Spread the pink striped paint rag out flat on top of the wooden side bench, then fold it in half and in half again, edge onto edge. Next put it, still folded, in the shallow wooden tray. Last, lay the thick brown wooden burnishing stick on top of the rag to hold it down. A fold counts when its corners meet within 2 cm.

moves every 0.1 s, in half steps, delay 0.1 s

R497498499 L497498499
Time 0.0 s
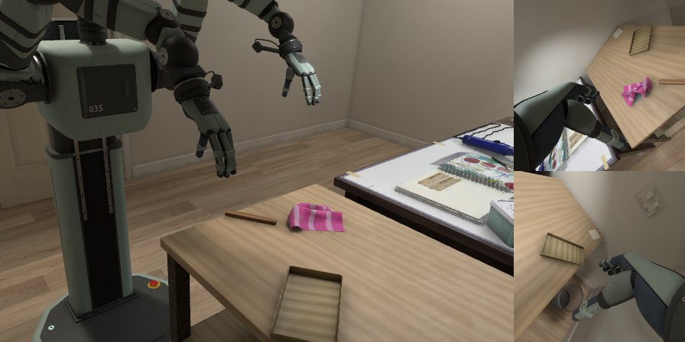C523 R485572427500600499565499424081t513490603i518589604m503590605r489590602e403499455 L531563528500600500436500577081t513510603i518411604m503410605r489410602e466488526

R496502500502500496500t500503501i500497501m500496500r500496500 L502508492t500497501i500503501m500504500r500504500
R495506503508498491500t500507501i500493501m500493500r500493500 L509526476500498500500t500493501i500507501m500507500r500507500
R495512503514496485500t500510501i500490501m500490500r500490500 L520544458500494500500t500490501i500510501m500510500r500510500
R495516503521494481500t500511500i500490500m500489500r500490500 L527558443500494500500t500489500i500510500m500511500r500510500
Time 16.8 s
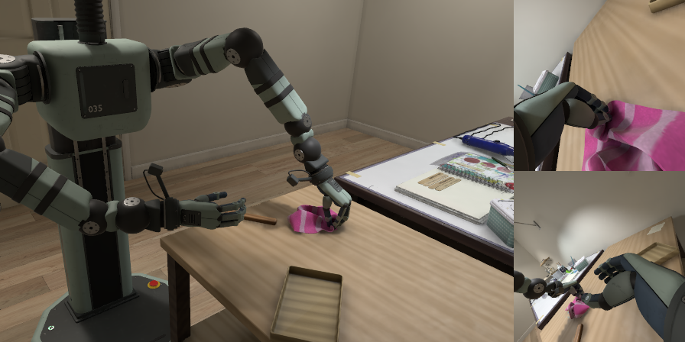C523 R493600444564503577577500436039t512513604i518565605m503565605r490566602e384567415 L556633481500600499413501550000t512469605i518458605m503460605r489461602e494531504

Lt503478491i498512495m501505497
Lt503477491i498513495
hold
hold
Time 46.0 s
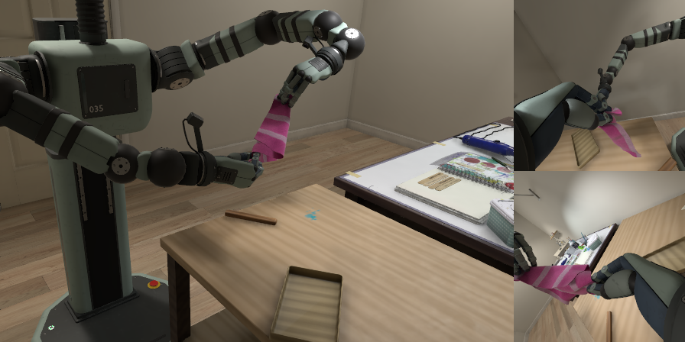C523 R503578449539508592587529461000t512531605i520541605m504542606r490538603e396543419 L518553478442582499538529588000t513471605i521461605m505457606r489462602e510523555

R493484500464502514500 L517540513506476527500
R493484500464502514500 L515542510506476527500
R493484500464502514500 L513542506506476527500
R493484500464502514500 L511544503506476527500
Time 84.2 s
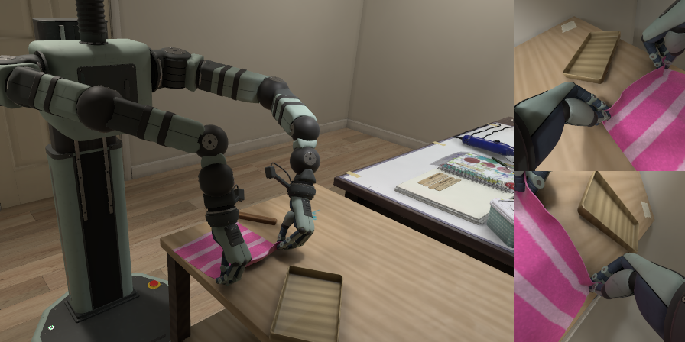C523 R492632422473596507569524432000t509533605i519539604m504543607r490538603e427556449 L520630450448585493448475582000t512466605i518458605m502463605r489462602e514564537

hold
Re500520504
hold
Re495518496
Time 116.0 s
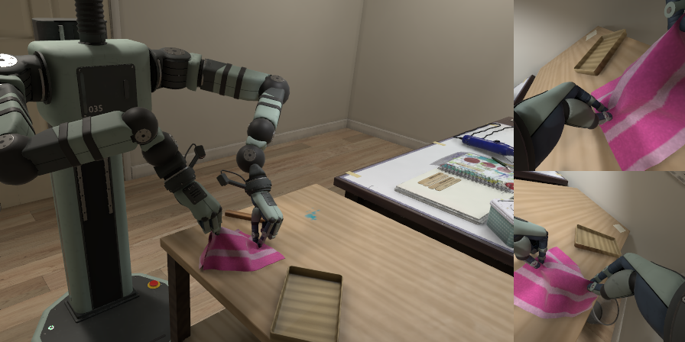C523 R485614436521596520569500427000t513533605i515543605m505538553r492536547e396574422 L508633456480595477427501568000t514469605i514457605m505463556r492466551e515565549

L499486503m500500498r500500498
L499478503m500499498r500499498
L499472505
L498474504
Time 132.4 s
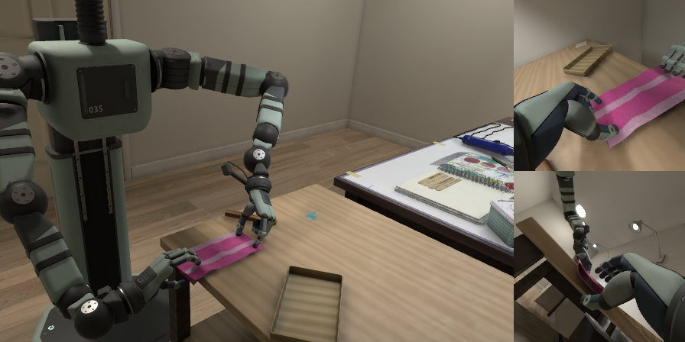C523 R470638432569543558533410528046t512510605i518569605m503569605r490569602e388604437 L501633460460585466436500577031t513491604i512430605m506464562r492466555e515564560

R507498508
hold
hold
R497498502
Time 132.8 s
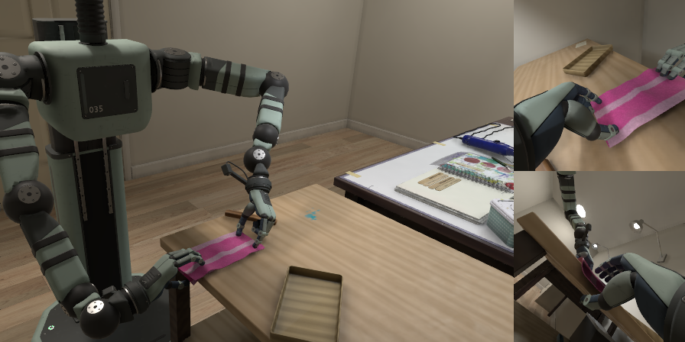C523 R472638434569543558533410528046t512510605i518569605m503569605r490569602e389604438 L501633460460585466436500577031t513491604i512430605m506464562r492466555e515564560

hold
Rt500498500i499503500m500497499r500499500
Rt500492501i498509501m500483491r500490497
Rt500487500i496514500m501471476r501471483
Rt500484499i496514499m502475467r502468466
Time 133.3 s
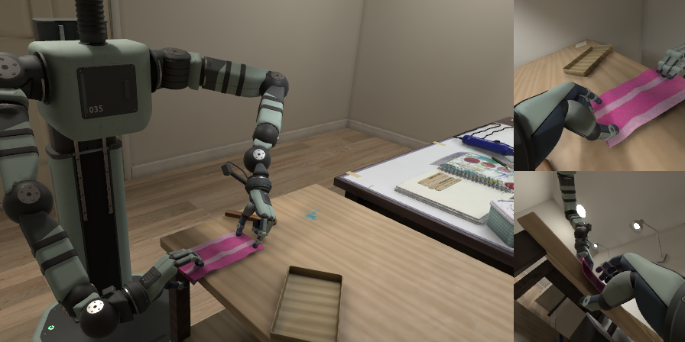C523 R472639434569543558533410528048t512505605i516575606m503558600r490563600e389604438 L501633460460585466436500577031t513491604i512430605m506464562r492466555e515564560

Rt500487498i497511498m502482467r502477459
L498500501
hold
Rm500500497r500500496
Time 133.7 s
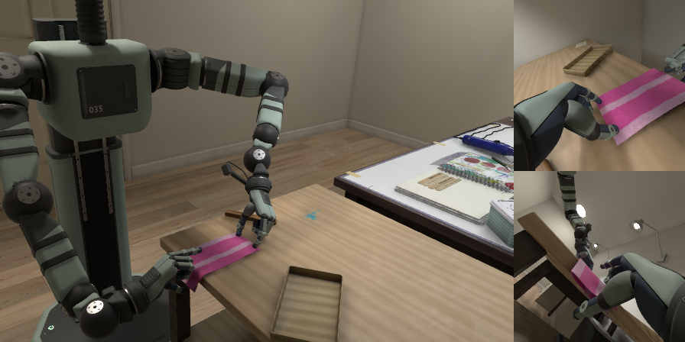C523 R472639434569543558533410528059t512491604i513588604m505537565r492533558e389604438 L501633460460585466436500577032t513491604i513430605m506464562r492466555e515564560

Rm500500498
hold
hold
hold
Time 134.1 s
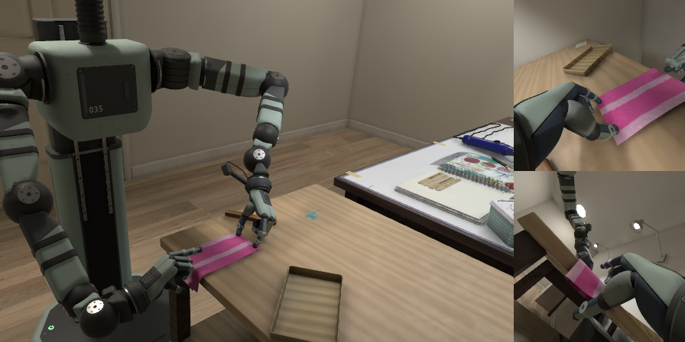C523 R472639434569543558533410528060t512490603i513589604m505537562r492533556e389604438 L501633460460585466436500577032t513491604i513430605m506464562r492466555e515564560

hold
hold
hold
hold
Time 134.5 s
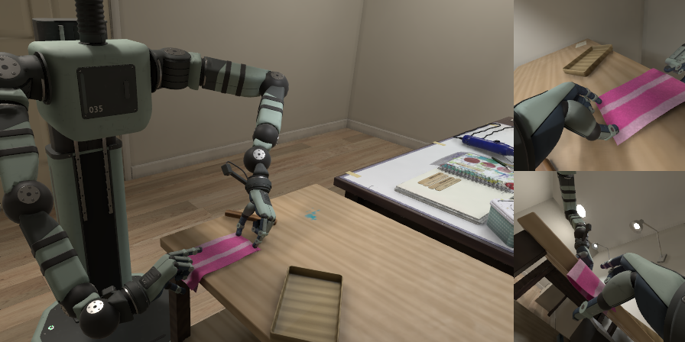C523 R472639434569543558533410528060t512490603i513589604m505536562r492533556e389604438 L501633460460585466436500577032t513491604i513430605m506464562r492466555e515564560

L499500503
L502502503
L506502506
L508502509
L509500511
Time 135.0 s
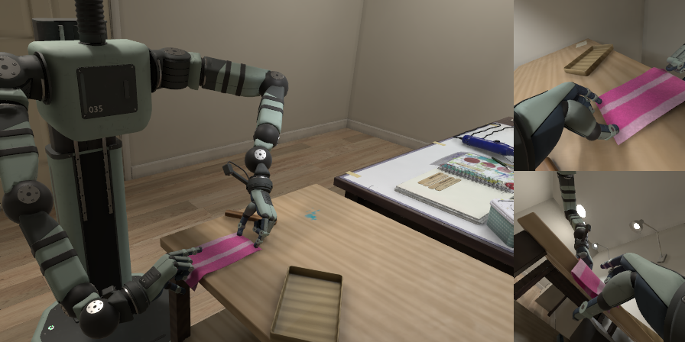C523 R472638434569543558533410528060t512490603i513589604m505536562r492533556e389604438 L502633461460585466436500577032t513491604i513430605m506464562r492466555e515564561

L508500509
Lt499500501
hold
hold
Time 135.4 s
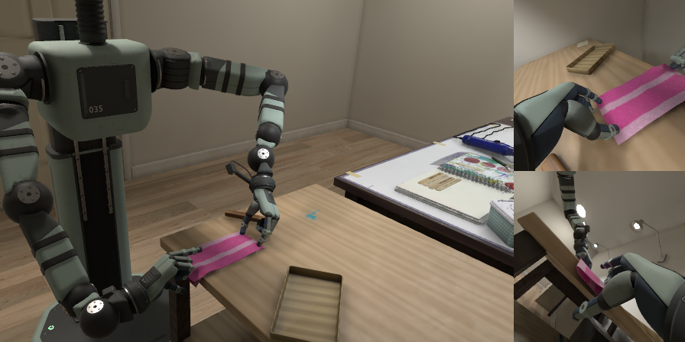C523 R472639434569543558533410528060t512490603i513589604m505536562r492533556e389604438 L504633462460585466436500577032t513491605i513430605m506464562r492466555e515564562

Lt498500500
R498498501t500506501i500498500
R502498503t500509501i500495501
R507498508t500511501i500493501
R509496508t500511500i500491501
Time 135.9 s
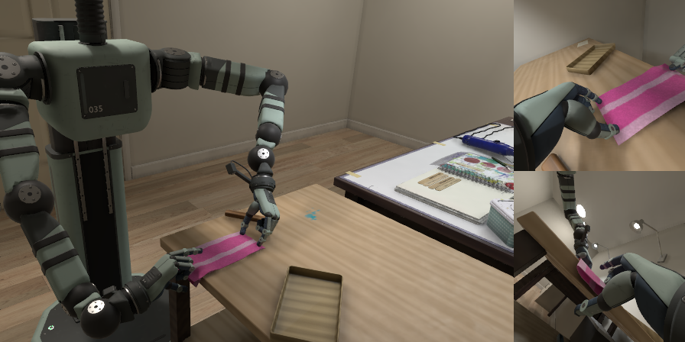C523 R473639434569543558533410528051t512497604i513585605m505536562r492533556e390604438 L504633462460585466436500577032t513491605i513430605m506464562r492466555e515563562

R508496509500498500500t500505500
R506490506t500504500i500495500 Lt497501499
R502484503t500502500i500495500
R495482499i500495500 Li499500500
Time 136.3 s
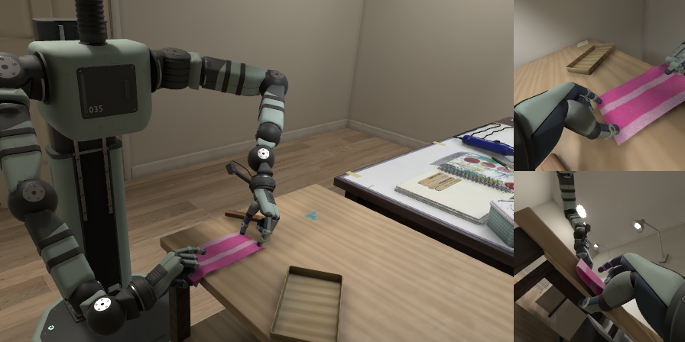C523 R475637435569543559533410528039t512505605i513576605m505536562r492533556e391603439 L504633462460585466436500577032t513491605i513430605m506464562r492466555e515563562

R489484497t500503500i500497500r500500499
R488484495t500510500i500492500m500500498r500500498 Lt498500500
R491482496t501500500i500499500m499500500r500500499
R494482497t501498500m500500501 L499502503
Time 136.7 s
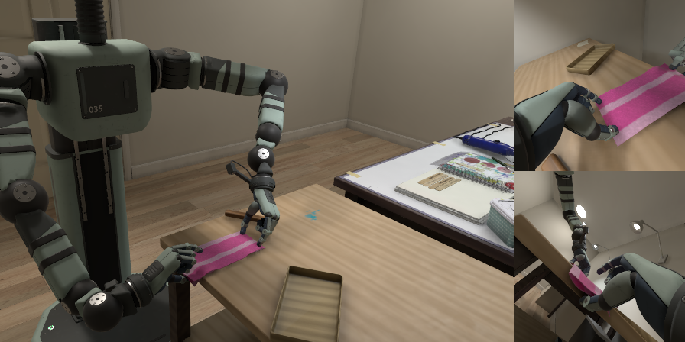C523 R473634434569543559533410528030t512510605i513569605m505537561r492534555e388602435 L504633462460585466436500577032t512492604i512430605m506464562r492466555e515563562

R495482499t500496500m500500501r500500501
R496482500
R497482502 Lt499500500
R498486501
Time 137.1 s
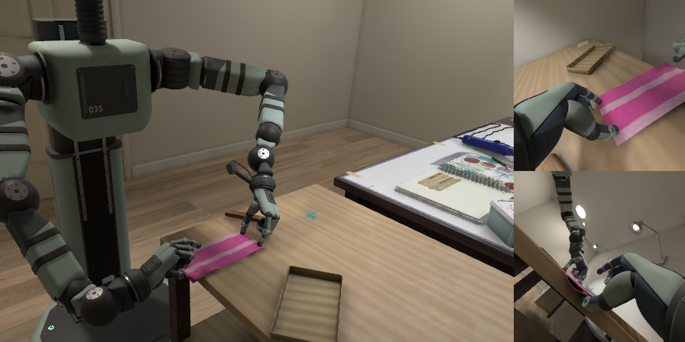C523 R473631434569543559533410528035t513507605i513571605m505536562r492533555e386600432 L504633462460585466436500577032t512491604i512430605m506464562r492466555e515563562

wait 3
Li500499500
Rt500503500i500497500
Rt500505500i500495500
Lt499499501
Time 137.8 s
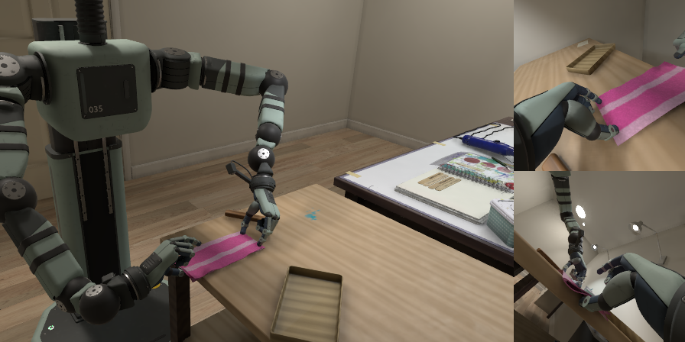C523 R473630434569543559533410528034t513507605i513571605m505536562r492534556e385599431 L504633462460585466436500577032t512491604i512430605m506464562r492466555e515564563

Rt500504500i500495500
Rt500504500i500495500
Rt500504500i500495500
Rt500504500i500495500 Lt499502500i500501500
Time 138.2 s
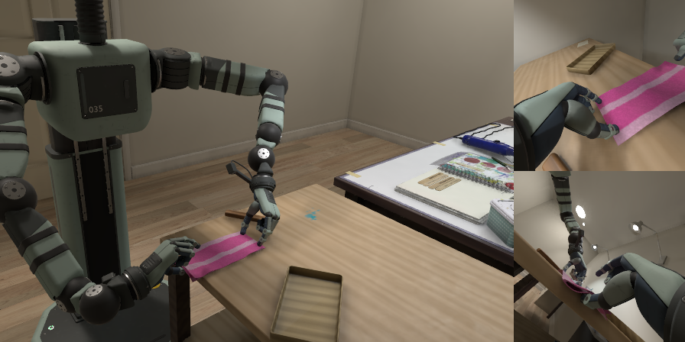C523 R473630434569543559533410528026t513512605i513565605m505536562r492534556e385599431 L504633462460585466436500577032t513491605i513430605m506464562r492466555e515563563

Rt500504500i500495500 Lt500495499i501507500m500500499
Rt500504500i500495500 Lt500488499i501514499m500500497r500500498
Rt500505500i500495500 Lt500483497i501517497
Rt500505500i500495500 Lt500487498i501512498m500500497r500500497
